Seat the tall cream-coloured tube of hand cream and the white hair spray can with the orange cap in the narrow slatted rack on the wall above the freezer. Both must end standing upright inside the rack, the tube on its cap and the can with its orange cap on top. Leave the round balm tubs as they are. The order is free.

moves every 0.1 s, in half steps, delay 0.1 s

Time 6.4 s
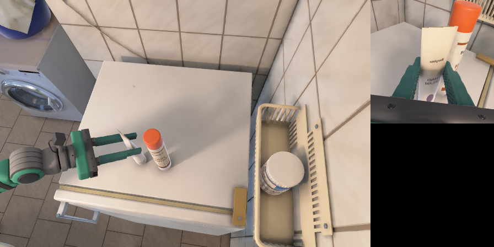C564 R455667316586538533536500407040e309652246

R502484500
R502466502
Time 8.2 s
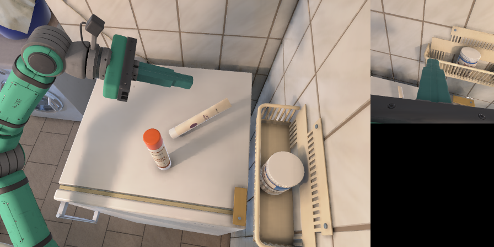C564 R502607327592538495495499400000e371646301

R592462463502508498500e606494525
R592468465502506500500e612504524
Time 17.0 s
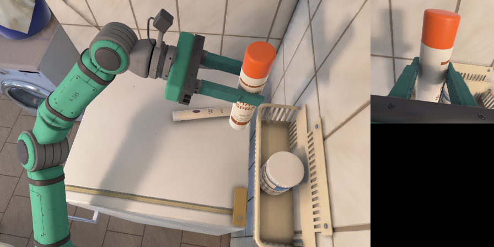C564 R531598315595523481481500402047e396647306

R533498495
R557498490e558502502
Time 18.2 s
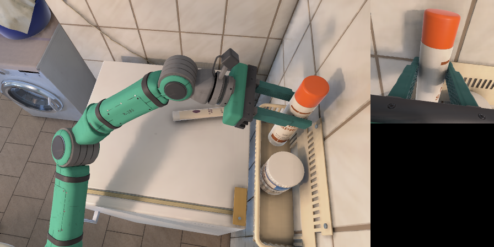C564 R559619311595523481481500402047e412658311

R500542500
R500528500
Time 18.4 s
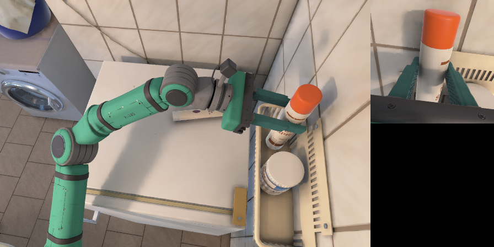C564 R559624311595523481481500402047e410660312

R500520500
R498510500
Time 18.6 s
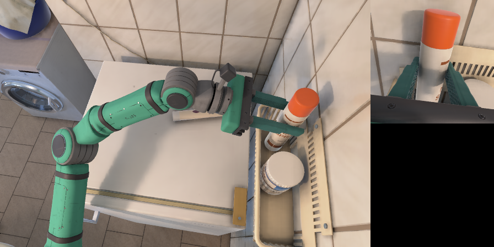C564 R559627311595523481480500402047e410662313

hold
R500504500
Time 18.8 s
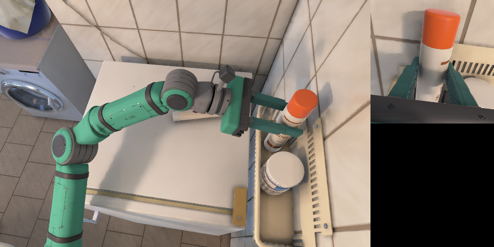C564 R559627311595523481480500402047e409662313

hold
R500504500500500502524
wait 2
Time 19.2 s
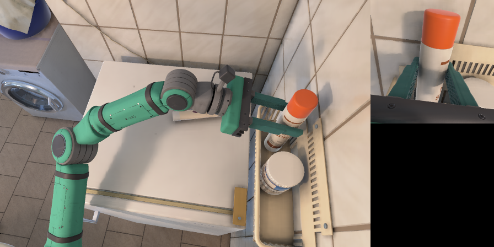C564 R559627311595523481481500402058e409662313

hold
hold
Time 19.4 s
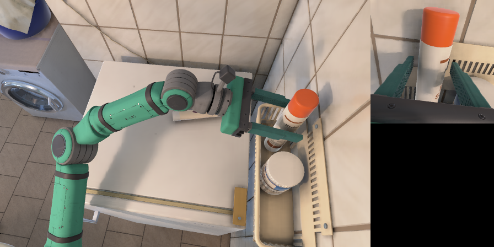C564 R559627311595524481480500402071e409662313

hold
hold
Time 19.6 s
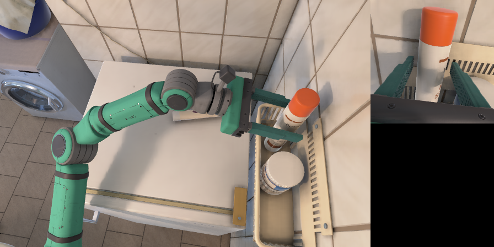C564 R559627311595524481481500402071e409662313

R485500505
R465500506
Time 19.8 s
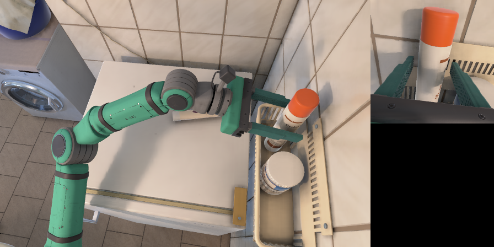C564 R559627311595524481480500402071e409662313

R438500512
R426502514500500502509e435508503
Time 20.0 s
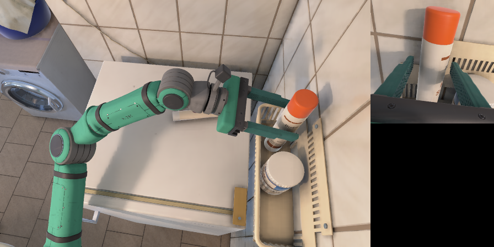C564 R554627312595524481481500402071e403663314

R427516525501498512500e440490494
R438530532503494524509
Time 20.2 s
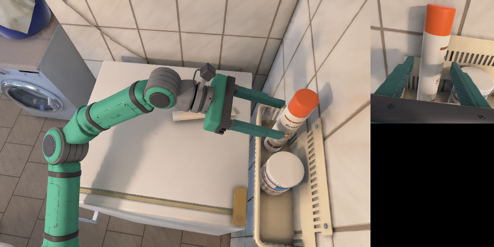C564 R545628314595525482481500402080e396663314

R441550546505492533500
R439564560504492535507
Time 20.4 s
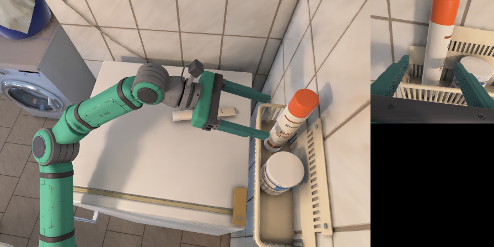C564 R539632318593535485484500401089e392659312

R443574568504490537500
R445576567504490537507
